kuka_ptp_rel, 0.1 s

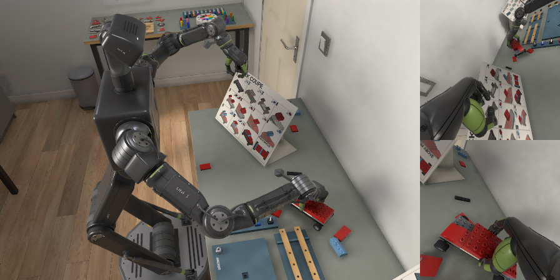R joints 52 37 -48 68 69 -57 -21, 615 -244 76, 0 0 -100, 80 59 0, 56, tips 16 11 124, 24 82 125, 6 83 125, -10 43 56, -22 42 51. L joints 69 69 -45 114 92 -79 2, 445 269 325, 0 0 -100, -77 64 0, 6, tips 17 -32 107, 18 -62 108, 6 -43 74, -10 -40 66, -21 -39 59. Torso joints 465. Base. Camera 212 -909 1061, 6 73 -68, 99 -13 -5

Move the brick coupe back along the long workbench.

R: PTP_REL {A1 -0.94, A2 0.21, A3 -0.54, A4 3.83, A5 -2.28, A6 -0.27, A7 4.02}
R: GRIP(41.8)
L: GRIP(5.6)
